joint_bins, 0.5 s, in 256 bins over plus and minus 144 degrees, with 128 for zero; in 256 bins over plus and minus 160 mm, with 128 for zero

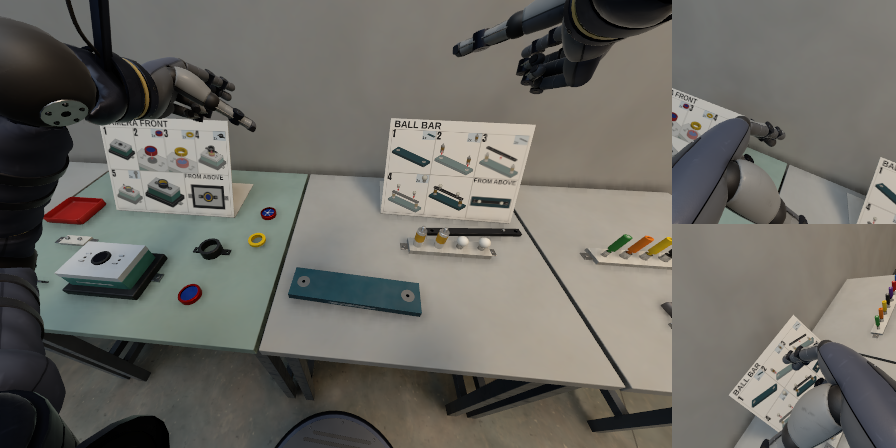R joints 138 43 -94 119 -108 92 -19, 523 -142 494, 75 46 -47, 44 -88 -15, 96, tips 15 -12 123, 24 105 124, 6 106 125, -10 40 67, -22 38 63. L joints 69 58 -25 133 55 -92 106, 506 227 419, 58 -57 -58, -77 -62 -15, 96, tips 15 12 123, 24 -105 124, 6 -106 125, -10 -40 66, -21 -39 60. Torso joints 693. Camera 130 12 556, 70 10 -71, 14 -99 0

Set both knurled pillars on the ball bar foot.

125 132 127 131 125 124 125 179 128 143 129 128 111 129 128 113 128 128 128 127 129 129 127 126 125 125 129 125 129 129 179 128 113 129 128 145 129 128 143 128 128 128 128 128 128 128 128
